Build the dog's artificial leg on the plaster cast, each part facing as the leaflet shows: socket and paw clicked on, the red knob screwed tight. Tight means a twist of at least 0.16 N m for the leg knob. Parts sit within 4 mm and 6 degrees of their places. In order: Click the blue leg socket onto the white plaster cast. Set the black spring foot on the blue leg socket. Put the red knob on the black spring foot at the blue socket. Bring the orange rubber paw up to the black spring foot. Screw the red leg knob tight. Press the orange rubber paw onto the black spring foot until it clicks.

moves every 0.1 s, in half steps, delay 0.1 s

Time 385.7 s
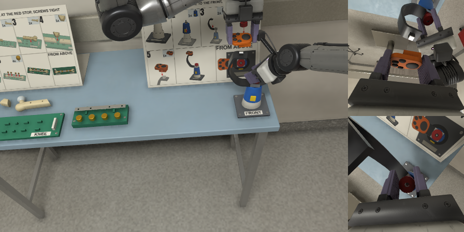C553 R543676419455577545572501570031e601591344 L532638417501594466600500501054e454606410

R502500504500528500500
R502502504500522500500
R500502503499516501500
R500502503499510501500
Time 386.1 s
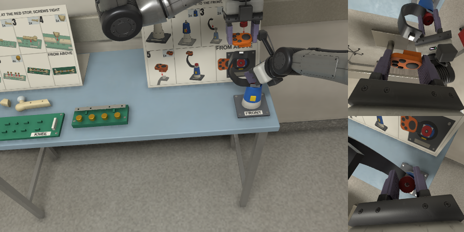C553 R544676420465577553584501555031e588589337 L532638416501594466600500501054e454606410

R499502501
hold
hold
R499502501500504500500
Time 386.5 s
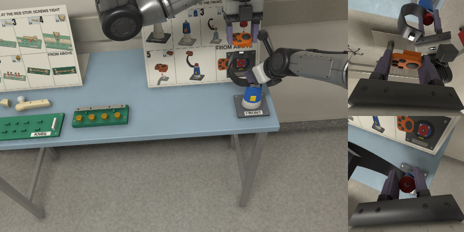C553 R544676420467577555586501551031e585589336 L532638417501594466600499501054e454606410

R500502503500512500500
R500502503499520501500
R500504503499524501500
R500504503500522500500
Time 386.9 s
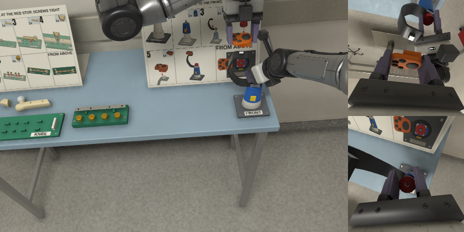C553 R544676420472577557590501544031e579588334 L532638417501594466600500501054e454606410

R499504501499518501500
hold
R497504500
hold
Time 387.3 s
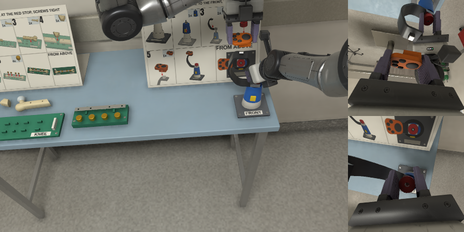C553 R545676421479577560595501532031e570586333 L532638417501594466600500501054e454606410

hold
R497502500499500501515
R497500500
hold
R499500501
